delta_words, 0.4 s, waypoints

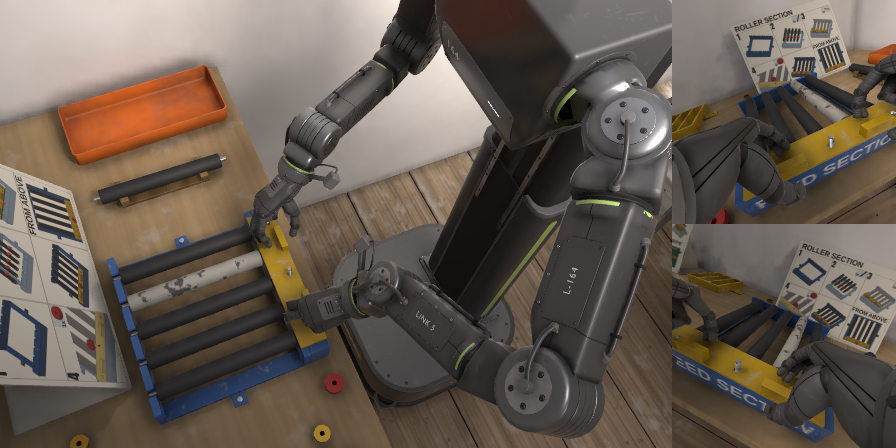R -32 1027 533, 16 92 -37, -92 0 -40, 35, tips 13 15 104, 20 63 105, 5 63 105, -8 34 56, -18 33 50. L 24 1028 408, -17 91 37, 91 0 41, 44, tips 13 -11 104, 20 -67 105, 6 -67 105, -8 -34 56, -18 -33 50. Base. Camera 1905, 6 88 48, 100 -7 0

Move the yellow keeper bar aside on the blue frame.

R down 1 close 13t500506500i500493500m500493500r500500500l501500500 L right 0 tipaway 0 close 13t500493500i500508500m500506500r500500500l500500499 B500500500
